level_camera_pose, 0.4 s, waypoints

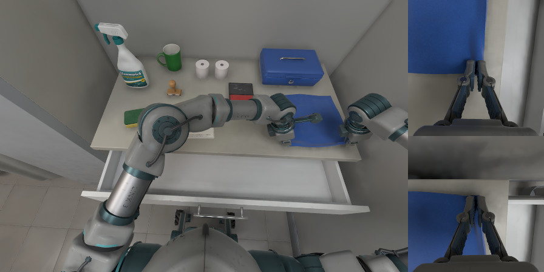R 537 577 283, 43 90 0, -1 0 -100, 3. L 306 578 286, 47 88 -1, -2 0 -100, 3. Base. Camera 1502, 0 88 47, 100 0 0
R634644321543590500499500400003 L576644321547588499498500400003 B500500500

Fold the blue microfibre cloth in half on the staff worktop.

R634623317543590500498501400000 L576623318547588499498500400002
